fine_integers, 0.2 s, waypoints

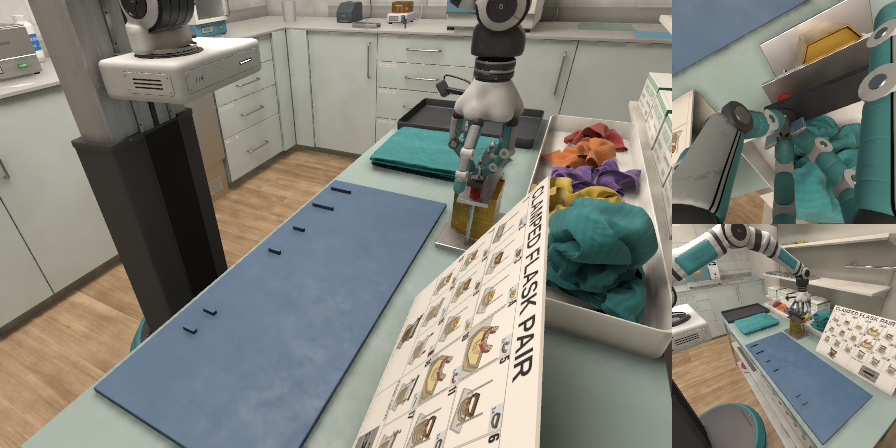R 742 -62 187, 2 -2 -100, 100 4 2, 12, tips 0 -13 146, 100 -32 140, 8 12 146, -8 12 146, -89 -29 145. Base. Camera 739 -759 496, -31 78 -54, 94 35 -4
74164,-6239,18736,21584,22504,9,1210,0,-1303,14551,9975,-3215,14019,825,1189,14550,-834,1204,14618,-8935,-2918,14465,0,0,0

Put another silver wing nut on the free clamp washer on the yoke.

74187,-6190,18227,25618,17988,119,0,0,-431,14074,9992,-3295,13998,176,566,14066,-240,491,14111,-8961,-2898,14446,80,14,-1
